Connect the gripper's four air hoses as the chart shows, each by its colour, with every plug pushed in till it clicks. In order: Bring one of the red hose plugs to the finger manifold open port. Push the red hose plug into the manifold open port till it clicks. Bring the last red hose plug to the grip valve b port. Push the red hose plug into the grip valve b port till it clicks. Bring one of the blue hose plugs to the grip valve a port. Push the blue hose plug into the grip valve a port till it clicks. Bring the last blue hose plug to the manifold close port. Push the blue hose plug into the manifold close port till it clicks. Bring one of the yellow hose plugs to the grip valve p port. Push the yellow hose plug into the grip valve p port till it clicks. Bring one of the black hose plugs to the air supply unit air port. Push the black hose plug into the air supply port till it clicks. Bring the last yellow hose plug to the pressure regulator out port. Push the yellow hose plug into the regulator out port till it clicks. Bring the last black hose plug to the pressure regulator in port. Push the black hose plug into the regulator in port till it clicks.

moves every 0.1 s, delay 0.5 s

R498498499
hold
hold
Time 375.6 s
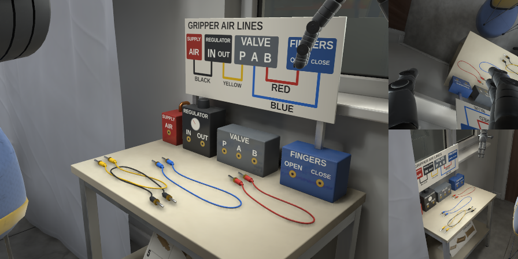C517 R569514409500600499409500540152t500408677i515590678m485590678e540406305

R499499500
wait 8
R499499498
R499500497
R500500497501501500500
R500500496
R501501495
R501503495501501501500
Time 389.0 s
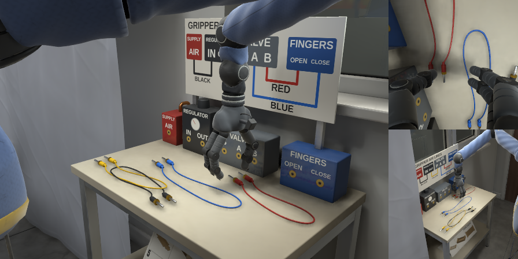C517 R523594475500600500413500450072t500452677i515546678m485546678e570466387

hold
R498506500
R498514500
R498518499
R499516500500500500500
R499511499
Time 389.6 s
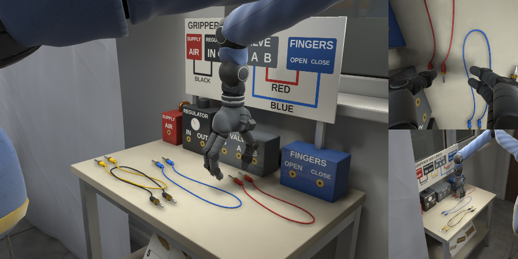C517 R523594475500600500413500450072t500452677i515546678m485546678e570467387

R499506499
R499502499
hold
hold
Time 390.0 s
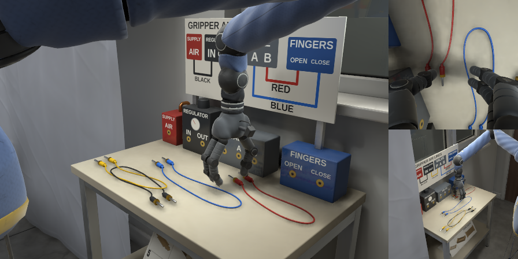C517 R522599475500600500413500450072t500452677i515546678m485546678e570470389

R499503500t500504494i500496494m500496494
R499506500t500509488i500488482m500488482
R499507499t500511483i500489483m500487484e500503502
R498506499t500511487i500490489m500489489e500502502
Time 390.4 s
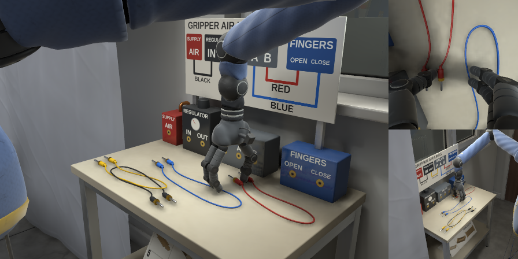C517 R522603475500600500413500450072t500452677i515546678m485546678e570472389

R498503500t500507493i500490497m500490497
R499502500t500504498i500494499m500494499
Rt500503500i500495500m500495500
R499499499t500505500i500497500m500497500
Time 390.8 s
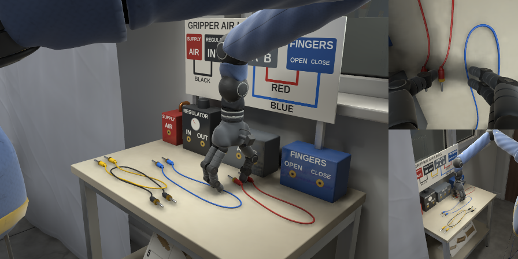C517 R522605475500600500413500450061t500457671i515540671m485541671e570473390

R499499499t500503501i500499500m500499500
R499500500t500501499i500493499m500493499
R499500500t500505497i500489497m500489497
R499501500t500511494i500486495m500485495
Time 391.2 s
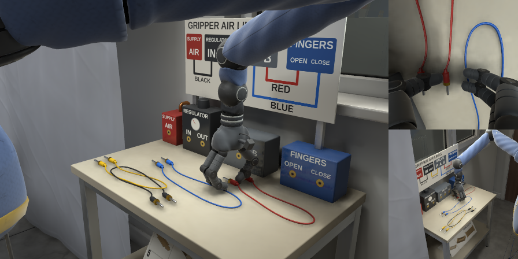C517 R522607475500600500414500450037t500468658i515528660m485528660e570473391

R499502500i500489496
R499502499t500499503i500509503m500508503
R499501499t500494505i500514505m500513504
Rt500493505i500517505m500514504
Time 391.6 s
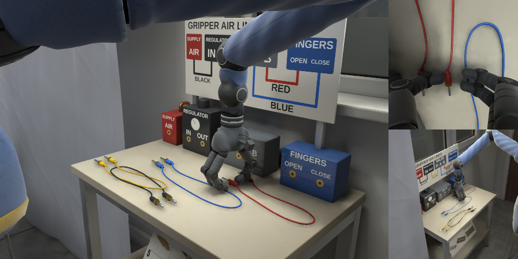C517 R522608475500600500414500450031t500471659i515525660m485525660e570473391

Rt500497501i500515505m500511503
Ri500512505m500508503
Ri500510505m500506502
Ri500509505
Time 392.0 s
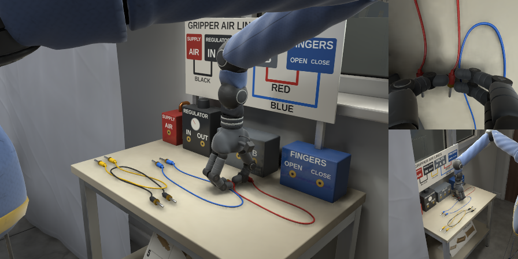C517 R522609475500600500414500450011t500480655i515513656m485513657e570474391

Rt500501500m500503501
Rt500505500i500502504m500498501
Ri500498502m500495500
Rt500504500i500497502m500495500
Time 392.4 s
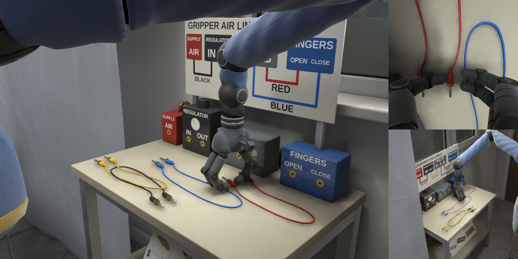C517 R522608475500600500414500450029t500474659i515524658m485526660e570474391

Rt500502500i500497501m500494499
Rt500502500i500497501m500494499
Rt500502500i500502501
Rt500503500m500495500
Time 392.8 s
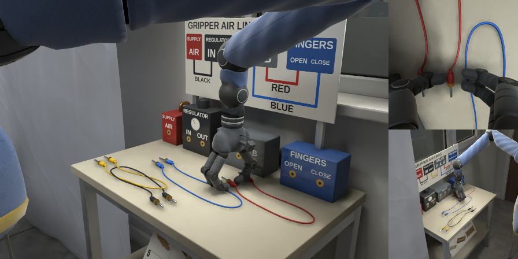C517 R522608475500600499414499450028t500475659i515525659m485527661e570474391

R500502500t500503500m500495500
Rt500503500i500502502m500495500
Rt500503500m500498500
Rt500500499i500500501m500499499
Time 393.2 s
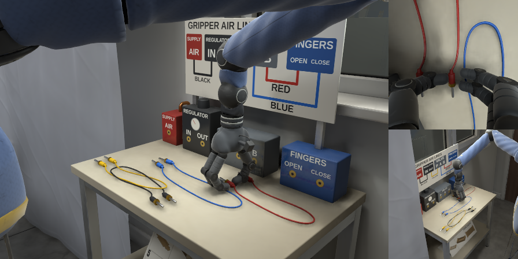C517 R522608475499600499414499450020t500479659i515522659m485522660e570474391

Rt500501498i500498501m500497498
Rt500503498i500497501m500496498
Rt500503498
hold
